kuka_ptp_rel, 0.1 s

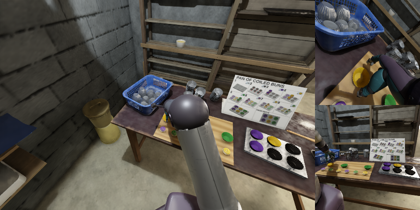R joints -46 47 -17 87 -16 13 41, 587 326 65, 0 0 -100, 98 20 0, 91, tips 15 -6 124, 24 99 126, 6 100 126, -10 41 66, -21 39 60. Torso joints 705. Camera 18 185 744, 66 26 -70, 36 -93 0

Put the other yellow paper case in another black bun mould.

PTP_REL {A1 -0.26, A2 1.09, A3 -0.34, A4 -0.18, A5 0.16, A6 -0.81, A7 0.39}
